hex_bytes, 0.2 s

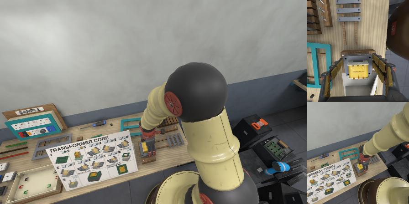R -21 814 330, 2 100 1, 26 0 -97, 95. Base. Camera 1665, 0 75 66, 100 0 0

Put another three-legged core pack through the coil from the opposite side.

800800800800800800332800800800
